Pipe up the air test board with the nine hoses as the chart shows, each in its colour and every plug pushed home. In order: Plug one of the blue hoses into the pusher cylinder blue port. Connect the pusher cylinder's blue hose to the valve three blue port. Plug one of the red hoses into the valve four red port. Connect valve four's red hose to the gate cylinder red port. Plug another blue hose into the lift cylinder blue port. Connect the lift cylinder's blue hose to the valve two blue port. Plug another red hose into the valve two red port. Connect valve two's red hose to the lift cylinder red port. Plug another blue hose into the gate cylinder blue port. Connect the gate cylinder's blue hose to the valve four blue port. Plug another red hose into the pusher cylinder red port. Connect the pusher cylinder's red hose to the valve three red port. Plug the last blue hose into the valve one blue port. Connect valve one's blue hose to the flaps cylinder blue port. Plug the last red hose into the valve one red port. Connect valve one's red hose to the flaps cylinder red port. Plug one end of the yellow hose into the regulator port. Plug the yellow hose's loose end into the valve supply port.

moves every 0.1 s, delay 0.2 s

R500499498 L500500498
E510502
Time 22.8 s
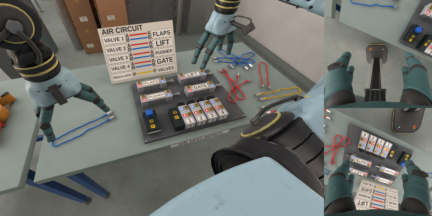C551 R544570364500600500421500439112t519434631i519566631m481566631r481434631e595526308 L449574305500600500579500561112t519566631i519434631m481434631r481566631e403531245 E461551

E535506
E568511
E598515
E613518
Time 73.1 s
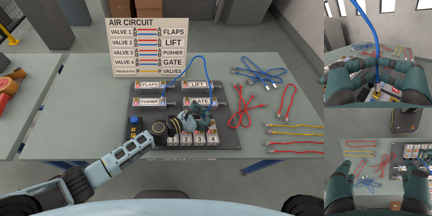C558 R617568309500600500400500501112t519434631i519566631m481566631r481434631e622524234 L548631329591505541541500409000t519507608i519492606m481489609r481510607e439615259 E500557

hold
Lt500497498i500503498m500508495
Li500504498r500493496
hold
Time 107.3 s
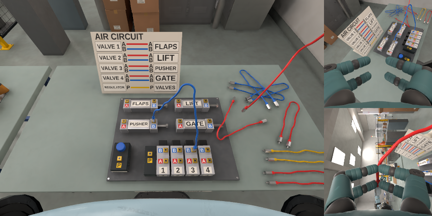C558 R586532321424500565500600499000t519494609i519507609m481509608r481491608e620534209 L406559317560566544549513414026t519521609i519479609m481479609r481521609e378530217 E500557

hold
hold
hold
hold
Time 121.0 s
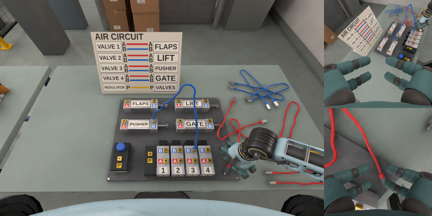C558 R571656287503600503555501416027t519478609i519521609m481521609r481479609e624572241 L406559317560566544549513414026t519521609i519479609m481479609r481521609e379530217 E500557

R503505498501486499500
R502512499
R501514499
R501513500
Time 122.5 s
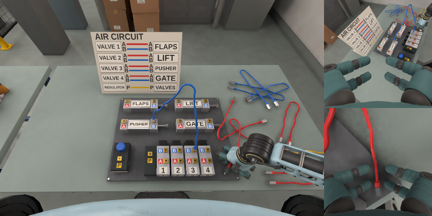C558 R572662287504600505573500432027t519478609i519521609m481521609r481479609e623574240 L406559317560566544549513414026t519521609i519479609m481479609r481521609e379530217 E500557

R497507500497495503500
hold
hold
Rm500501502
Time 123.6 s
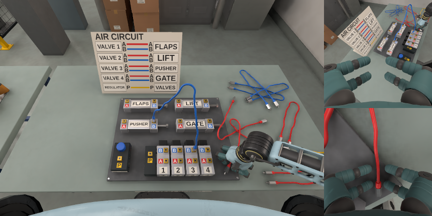C558 R571663287501600501577500436022t519482609i519520610m481518608r481483608e623575241 L406559317560566544549513414026t519521609i519479609m481479609r481521609e379530217 E500557

Rt500504501m500496501r500504501
R500503499t500504501m500496502r500504502
Rt500504501m500501502r500499502
Rt500504500m500502501r500498501
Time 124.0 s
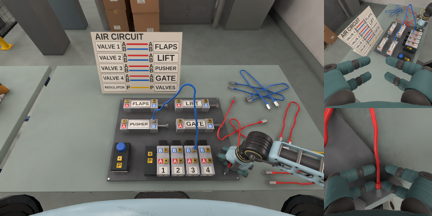C558 R571663287501600501577500436016t519488608i519521610m481513608r481488608e622576241 L406559317560566544549513414026t519521609i519479609m481479609r481521609e379530217 E500557

Rt500505500
Rt500504500
Rt500504501
Rt500504501
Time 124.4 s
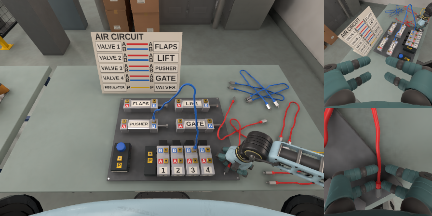C558 R571664287501600501577500436011t519494608i519521609m481513607r481488608e622576241 L406559317560566544549513414026t519521609i519479609m481479609r481521609e379530217 E500557

Rt500500499i500497498m500499500r500501500
Rt500503497i500490495m500493497r500507497
Rt500506495i500485491m500488493r500512493
R500502499500500500500t500507495i500484490m500487492r500513492
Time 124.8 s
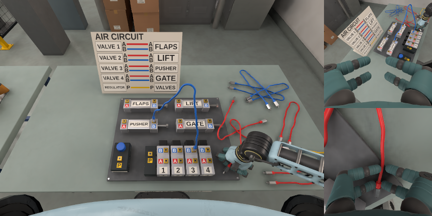C558 R571664287501600501577500436007t519498608i519521609m481513607r481488607e622576241 L406559317560566544549513414026t519521609i519479609m481479609r481521609e379530217 E500557

hold
hold
Rt500505496
hold
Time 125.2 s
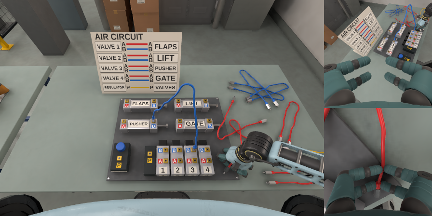C558 R571664287501600501577500436002t519500606i519518608m481511606r481490606e622576241 L406559317560566544549513414026t519521609i519479609m481479609r481521609e378530217 E500557

R498493500
R499477499500501500500i500485491
R500466497498512502500m500487492r500512492
R503466494494531504500
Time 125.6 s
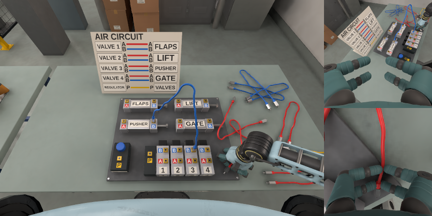C558 R571663287501600501577500436001t519500607i519517608m481511607r481490607e622576241 L406559317560566544549513414026t519521609i519479609m481479609r481521609e378530217 E500557

R505472491490547506500t500506495
R504477490487556507500r500513491
R503480489484559506500
R501482489482559505500
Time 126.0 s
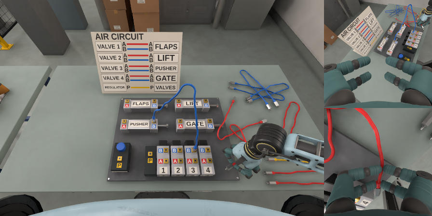C558 R572652285495600494548497412001t519499607i519516609m481511608r481490608e626566241 L406559317560566544549513414026t519521609i519479609m481479609r481521609e379530217 E500557

R499482489480558503500
R498482489478556501500
R494483489477554502500
R488485490477553506500
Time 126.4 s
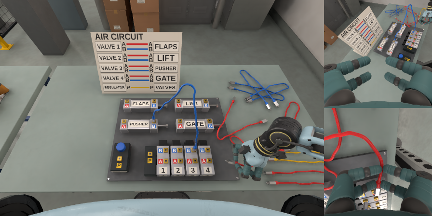C558 R571645281481597482482479404001t519499607i519516609m481511608r481490608e627556241 L406559317560566544549513414026t519521609i519479609m481479609r481521609e379530217 E500557

R485488491479553511500t500507495i500487490
R485490493481554515500r500513490
R489490494483556518500
R493490496483556520500m500486490
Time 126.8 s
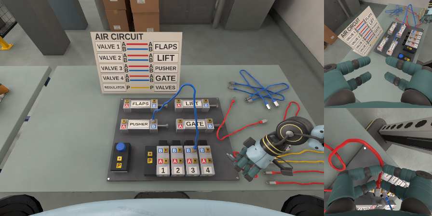C558 R567640277459588476434453441000t519500607i519516608m481511608r481490608e627548242 L406559317560566544549513414026t519521609i519479609m481479609r481521609e379530216 E500557

R496490498482556521500
R496490500481555523500
R494490500479552525500i500488491
R492489500477549528500
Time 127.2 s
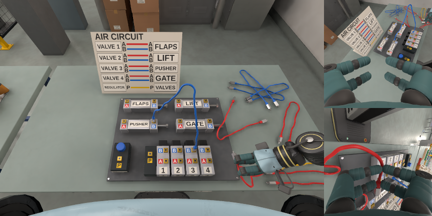C558 R562636276430571496429430502000t519500607i519515608m481511608r481490608e626537240 L406559317560566544549513414026t519521609i519479609m481479609r481521609e379530217 E500557

R491489500474546531500
R491489501473544534500
R491490502472541536500
R492491502471538538500
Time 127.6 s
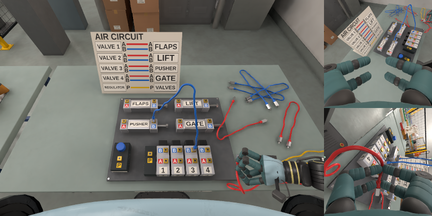C558 R559632278416547525472421555000t519500607i519515608m481511608r481490608e627537235 L406559317560566544549513414026t519521609i519479609m481479609r481521609e378530217 E500557

R493493502469534540500
R494495501466528541500
R494500500467522541500
R494507500469519538500
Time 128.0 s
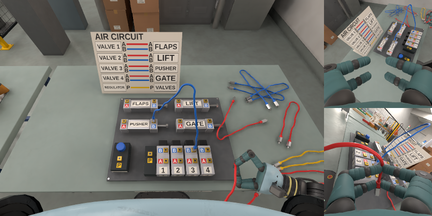C558 R556628279417521551534448578000t519500607i519514608m481511608r481490609e627544235 L406559317560566544549513414026t519521609i519479609m481479609r481521609e379530217 E500557

R492510502477514529500
R488510507487509517500
R484507511
R481504514
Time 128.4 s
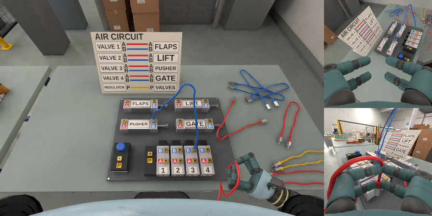C558 R554630280423506563563495577000t519500607i519514608m481511608r481490609e627556237 L406559317560566544549513414026t519521609i519479609m481479609r481521609e378530217 E500557

R481502515499500500500
R481500515
R482500515
R483499513
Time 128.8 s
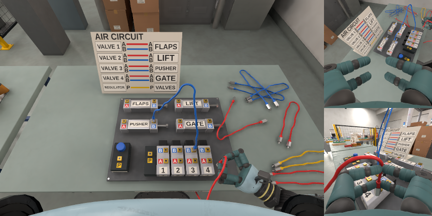C558 R548631285424505565565500576000t519500607i519514608m481511608r481490609e627562238 L406559317560566544549513414026t519521609i519479609m481479609r481521609e379530217 E500557

R488499509
R493499505
hold
R500500500
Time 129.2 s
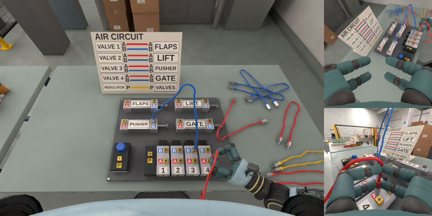C558 R543631289424505565565500576000t519500607i519514608m481511608r481490609e626565239 L406559317560566544549513414026t519521609i519479609m481479609r481521609e379530217 E500557

hold
hold
hold
hold
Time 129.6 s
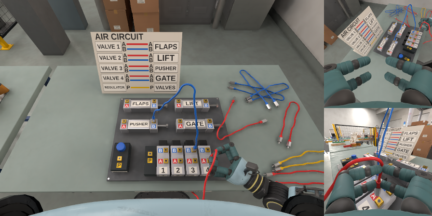C558 R542631290424505565565500576000t519500607i519514608m481511608r481490609e626566240 L406559317560566544549513414026t519521609i519479609m481479609r481521609e379530217 E500557

hold
hold
hold
hold
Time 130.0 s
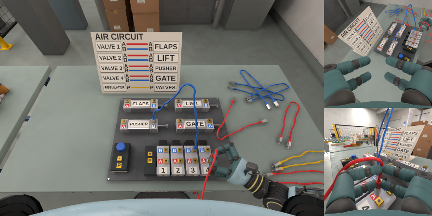C558 R542631290424505565565500576000t519500607i519514608m481511608r481490609e626566240 L406559317560566544549513414026t519521609i519479609m481479609r481521609e379530217 E500557

hold
hold
hold
hold
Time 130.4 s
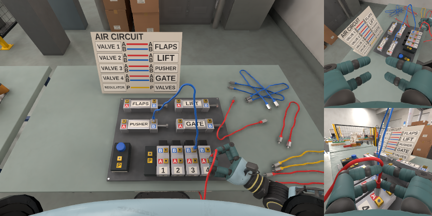C558 R542631290424505565565500576000t519500607i519514608m481511608r481490609e626566240 L406559317560566544549513414026t519521609i519479609m481479609r481521609e379530217 E500557

hold
hold
hold
hold
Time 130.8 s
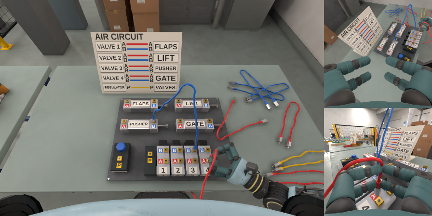C558 R542631290424505565565500576000t519500607i519514608m481511608r481490609e626566240 L406559317560566544549513414026t519521609i519479609m481479609r481521609e379530217 E500557

hold
hold
hold
hold
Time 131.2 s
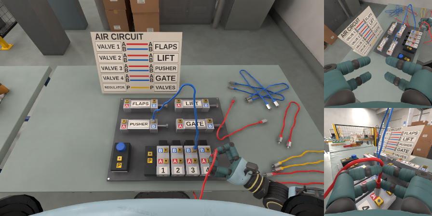C558 R542631290424505565565500576000t519500607i519514608m481511608r481490609e626566240 L406559317560566544549513414026t519521609i519479609m481479609r481521609e379530217 E500557

hold
hold
hold
hold
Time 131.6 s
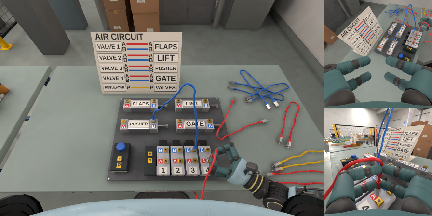C558 R542631290424505565565500576000t519500607i519514608m481511608r481490609e626566240 L406559317560566544549513414026t519521609i519479609m481479609r481521609e379530217 E500557

hold
hold
hold
hold
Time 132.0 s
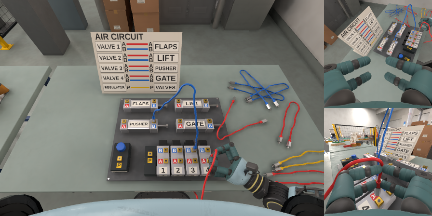C558 R542631290424505565565500576000t519500607i519514608m481511608r481490609e626566240 L406559317560566544549513414026t519521609i519479609m481479609r481521609e379530217 E500557

hold
hold
hold
hold
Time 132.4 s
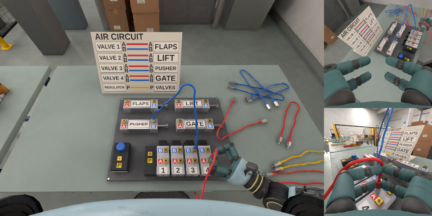C558 R542631290424505565565500576000t519500607i519514608m481511608r481490609e626566240 L406559317560566544549513414026t519521609i519479609m481479609r481521609e379530217 E500557

hold
hold
hold
hold
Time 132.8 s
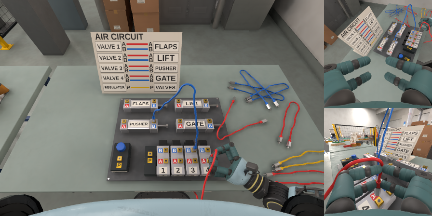C558 R542631290424505565565500576000t519500607i519514608m481511608r481490609e626566240 L406559317560566544549513414026t519521609i519479609m481479609r481521609e379530217 E500557

hold
hold
hold
hold
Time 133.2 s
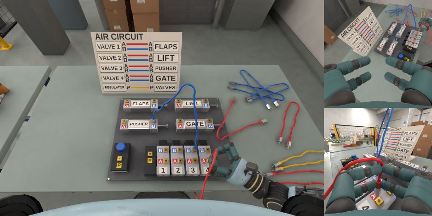C558 R542631290424505565565500576000t519500607i519514608m481511608r481490609e626566240 L406559317560566544549513414026t519521609i519479609m481479609r481521609e379530217 E500557

hold
hold
hold
hold
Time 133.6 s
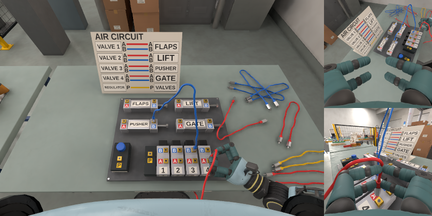C558 R542631290424505565565500576000t519500607i519514608m481511608r481490609e626566240 L406559317560566544549513414026t519521609i519479609m481479609r481521609e379530217 E500557

hold
hold
hold
R501502499502500498500
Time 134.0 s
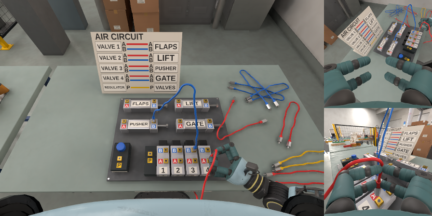C558 R542631290424505565565500576000t519500607i519514608m481511608r481490609e626566240 L406559317560566544549513414026t519521609i519479609m481479609r481521609e379530217 E500557

R501505498504500496500
R501507498506500495500
R501508498506499495500
R501507498
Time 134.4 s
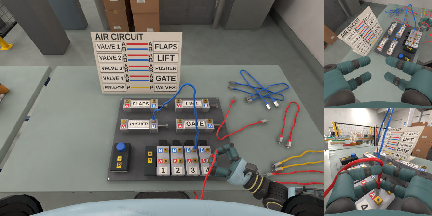C558 R543632290424506565565496576000t519500607i519514608m481511608r481490609e626566240 L406559317560566544549513414026t519521609i519479609m481479609r481521609e379530217 E500557

R501506499
R501505499
R500505499
hold
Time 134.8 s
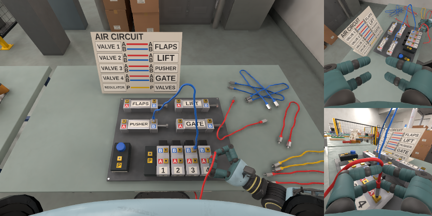C558 R543635289424505564564490576000t519500607i519514608m481511608r481490609e625568240 L406559317560566544549513414026t519521609i519479609m481479609r481521609e379530217 E500557

hold
hold
hold
hold
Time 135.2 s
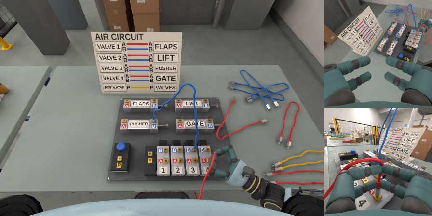C558 R543635289424506564564490576000t519500607i519514608m481511608r481490609e625569240 L406559317560566544549513414026t519521609i519479609m481479609r481521609e379530217 E500557

hold
hold
hold
hold
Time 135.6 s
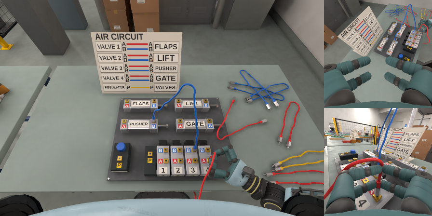C558 R543635289424506564564490576000t519500607i519514608m481511608r481490609e625569240 L406559317560566544549513414026t519521609i519479609m481479609r481521609e379530217 E500557

hold
hold
hold
hold
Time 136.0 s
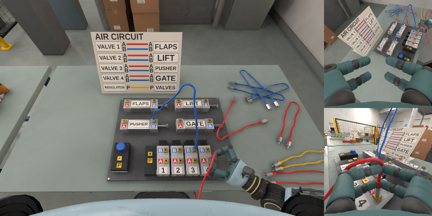C558 R543635289424506564564490576000t519500607i519514608m481511608r481490609e625569240 L406559317560566544549513414026t519521609i519479609m481479609r481521609e379530217 E500557

hold
hold
hold
hold
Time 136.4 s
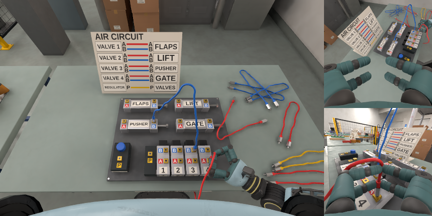C558 R543635289424506564564490576000t519500607i519514608m481511608r481490609e625569240 L406559317560566544549513414026t519521609i519479609m481479609r481521609e379530217 E500557

hold
hold
hold
hold
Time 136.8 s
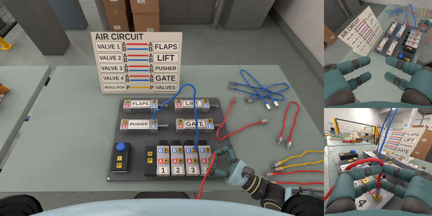C558 R543635289424506564564490576000t519500607i519514608m481511608r481490609e625569240 L406559317560566544549513414026t519521609i519479609m481479609r481521609e379530217 E500557

hold
hold
hold
hold
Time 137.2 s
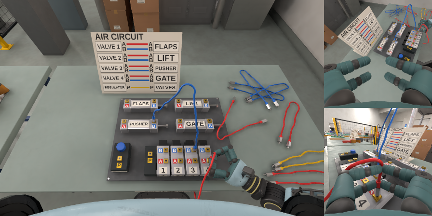C558 R543635289424506564564490576000t519500607i519514608m481511608r481490609e625569240 L406559317560566544549513414026t519521609i519479609m481479609r481521609e379530217 E500557

hold
hold
hold
hold
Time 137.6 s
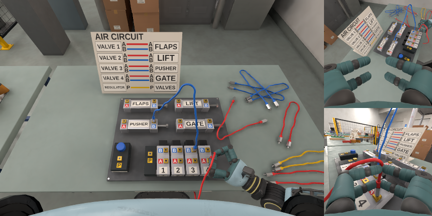C558 R543635289424506564564490576000t519500607i519514608m481511608r481490609e625569240 L406559317560566544549513414026t519521609i519479609m481479609r481521609e379530217 E500557

hold
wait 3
R501502499
R502503499
R502505498
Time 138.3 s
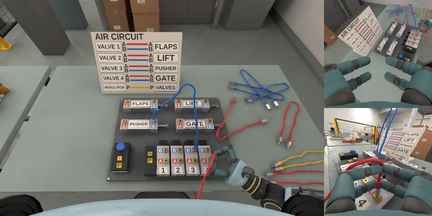C558 R543635289424506564564490576000t519500607i519514608m481511608r481490609e625569240 L406559317560566544549513414026t519521609i519479609m481479609r481521609e379530217 E500557

R502506498500501500500
R502507498
R502508499
R502509499500500500500
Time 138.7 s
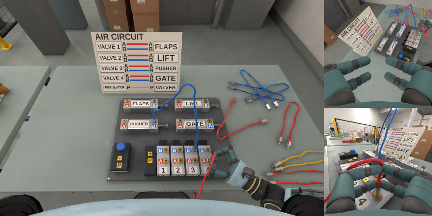C558 R543636289424505565564490576000t519500607i519514608m481511608r481490609e625569240 L406559317560566544549513414026t519521609i519479609m481479609r481521609e379530217 E500557

R502510500
R502509500
hold
hold
